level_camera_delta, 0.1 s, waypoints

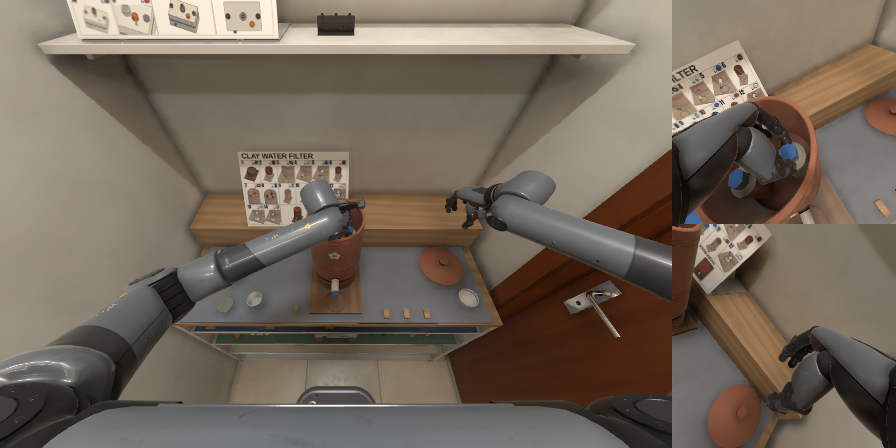R 375 509 459, 10 99 5, -27 -2 96, 52, tips 17 12 124, 27 81 125, 6 81 124, -13 41 66. L 35 545 440, 27 95 -16, -5 -16 -99, 10, tips 16 -27 124, 25 -64 124, 6 -45 64, -14 -42 56. Base. Head 0 50. Camera 875, 0 77 64, 100 0 0

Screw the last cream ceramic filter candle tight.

R500500501500500500501t500500500i500500500m500500500r500500500 L499502501499518500490t502485496i499510497m500500500r500499500 E501500
